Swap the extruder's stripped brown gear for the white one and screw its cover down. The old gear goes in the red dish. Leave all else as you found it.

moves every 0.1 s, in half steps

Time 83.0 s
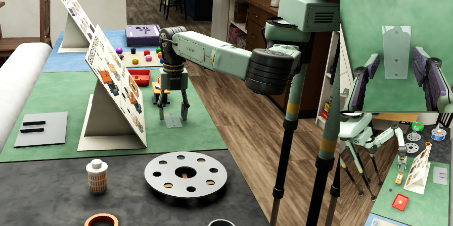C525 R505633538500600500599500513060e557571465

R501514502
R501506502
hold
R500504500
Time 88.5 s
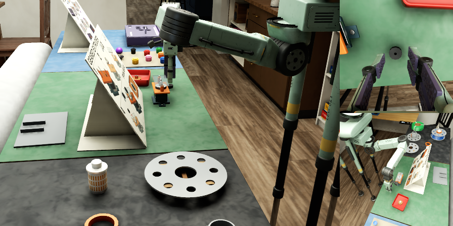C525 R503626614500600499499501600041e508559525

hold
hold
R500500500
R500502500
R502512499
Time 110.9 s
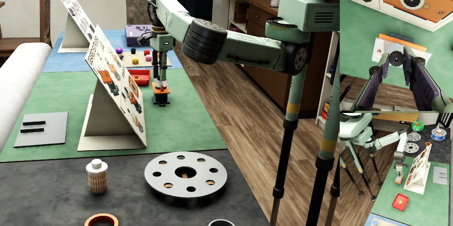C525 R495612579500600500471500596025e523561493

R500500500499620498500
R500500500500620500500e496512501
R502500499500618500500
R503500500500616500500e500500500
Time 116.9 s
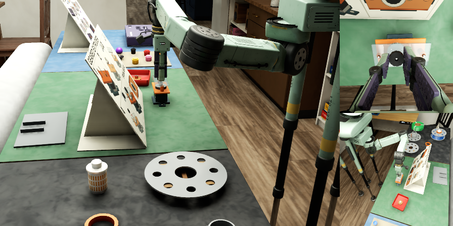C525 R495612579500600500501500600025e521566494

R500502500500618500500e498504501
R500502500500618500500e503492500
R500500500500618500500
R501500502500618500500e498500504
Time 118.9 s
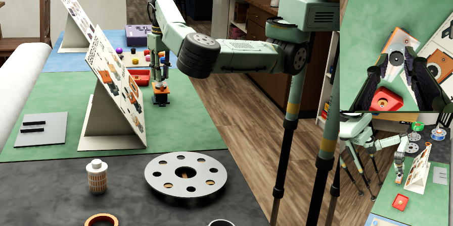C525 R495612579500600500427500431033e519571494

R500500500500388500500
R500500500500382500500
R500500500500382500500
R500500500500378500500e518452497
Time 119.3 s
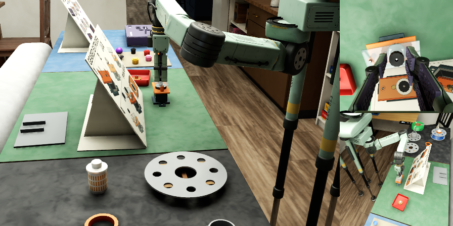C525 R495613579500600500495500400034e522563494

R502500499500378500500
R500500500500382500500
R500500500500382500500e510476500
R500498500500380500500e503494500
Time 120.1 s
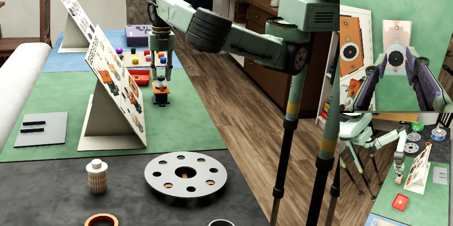C525 R495613579500600500596500527034e525555494

R500500500500380500500e500502500
R500498500500380500500e498502501
R500500500500378500500e500500500
R500500500500378500500e500500500
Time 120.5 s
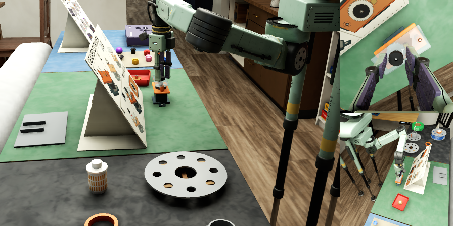C525 R495613579500600500539500592034e525555494

R500500500500380500500e504490499
R500500500500380500500e500498500
R499500498500382500500e503494500
R500500500500380500500e498504501
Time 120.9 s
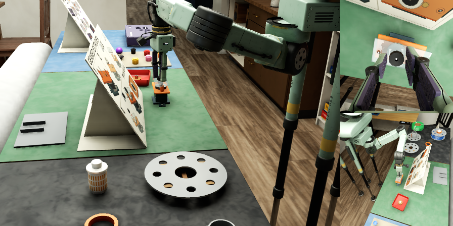C525 R495612579500600500453500588034e525554494

R500500500500382500500e497508500
R500500500500380500500e497508500
R500500500500382500500
R500500500500388500500
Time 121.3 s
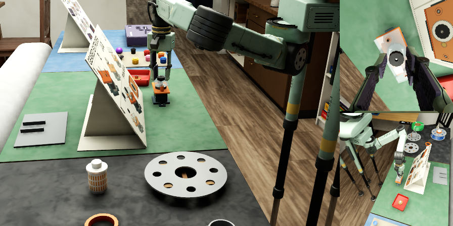C525 R495613579500600500402500519034e526553494

R500500500500428500500
hold
R500500500
hold
R500500500500500500481
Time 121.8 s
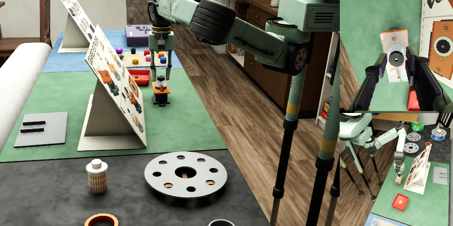C525 R495612579500600500400500499034e527549494

R500500500500504500500
R500500500500516500500e493514497
R500500500500556500500
R500500500500596500500
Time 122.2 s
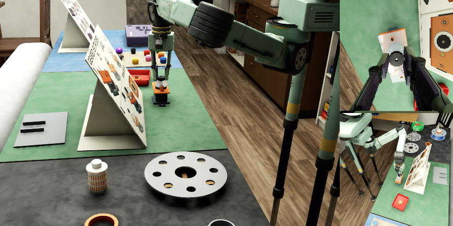C525 R495612579500600500402500518025e526552494

R500500500500614500500
R500500500500618500500e482548498
R500500500500620500500
R500500500500622500500
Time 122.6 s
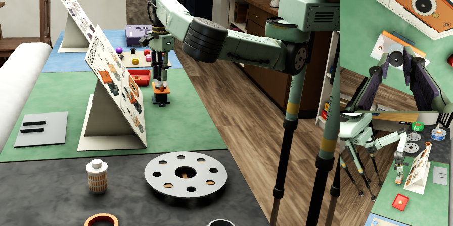C525 R495613579500600500450500587025e523561493

R501500502500620500500
R501500502500620500500e496514501
R501500502500620500500e498504501
R503500500500620500500e498506501
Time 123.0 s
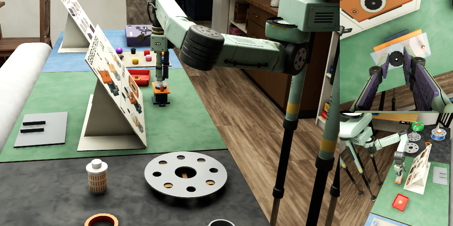C525 R495613579500600500535500594025e521566494

R503500500500622500500e500498503
R503500500500620500500
R502500499500618500500e503492500
R502500499500620500500
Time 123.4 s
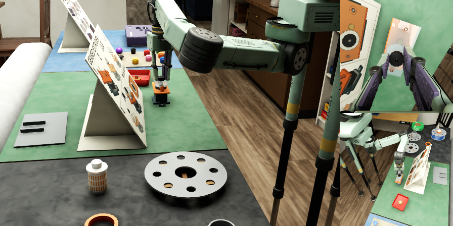C525 R495613579500600500595500531025e521566494

R502500499500622500500e500500500
R502500499500616500500e501494502
R502500499500596500500
R502500499500574500500
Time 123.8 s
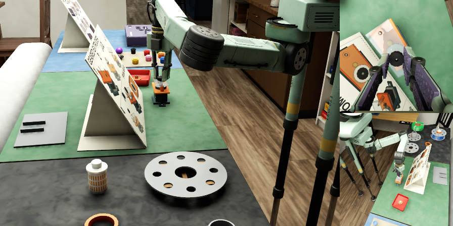C525 R495613579500600500588500452025e521566494

R502500499500562500500e502496499
R502500499500556500500e507476500
R502500499500542500500
R500500500500484500500e497510500
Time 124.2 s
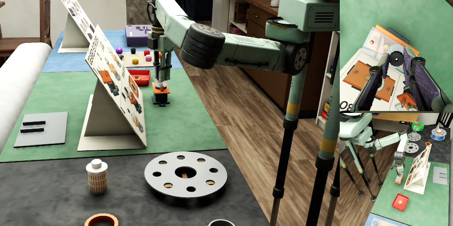C525 R495613579500600500563500422025e522565493

hold
hold
hold
hold
R500500500500498500514
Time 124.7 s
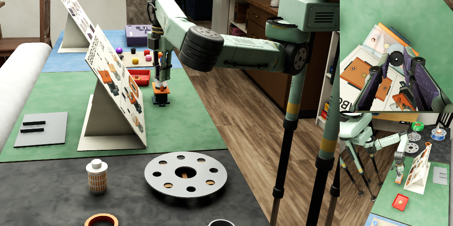C525 R495613579500600500572500430025e521566494

R500500500500500500511
hold
hold
hold
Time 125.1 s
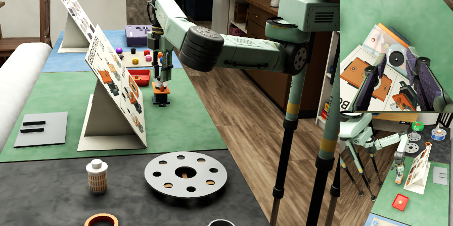C525 R495613579500600500572500430036e521566494

hold
R500494500500498500500
R502478499500494500500
R503462498500490500534
R508454497500480500500
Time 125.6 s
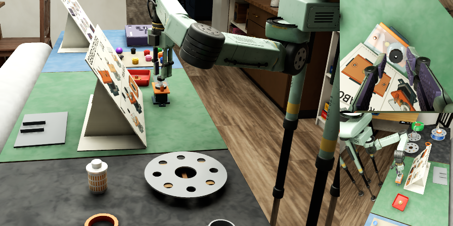C525 R495608579500600500575500433036e522564494

R515450494500470500500
R524454492499466498500
R530458491499466498500
R535462490500468500500
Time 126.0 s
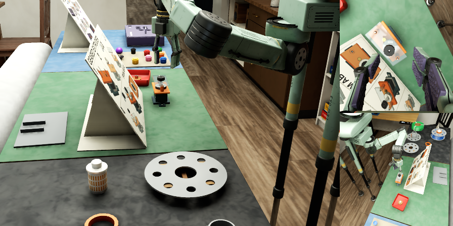C525 R500598577500600500588500453064e525556493

R538464487500468500500
R542466487500468500500
R541468488500468500500
R533472491499472498500
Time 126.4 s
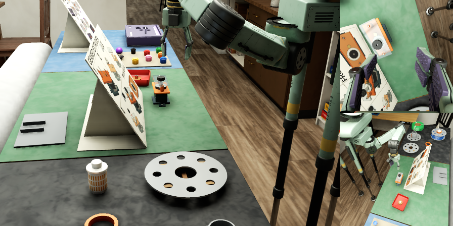C525 R508591575499600500597501475070e532549489

R523476494500480497500
R509488496500490497500
hold
R500500500500500500500
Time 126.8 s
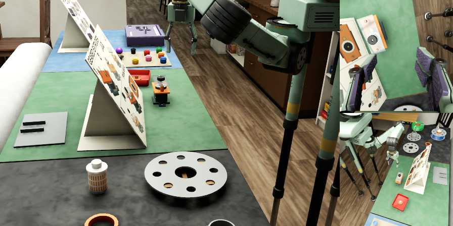C525 R511588574500600500599500485070e534546488

hold
hold
hold
hold
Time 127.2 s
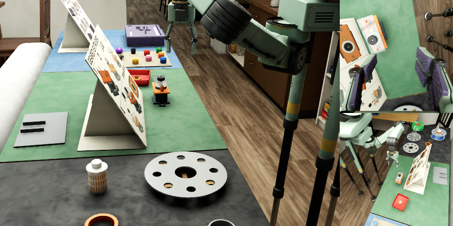C525 R511588574500600500599500485070e535546488

hold
hold
hold
hold
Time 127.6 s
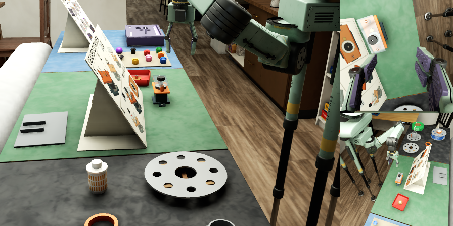C525 R511588574500600500599500485070e535546488

done
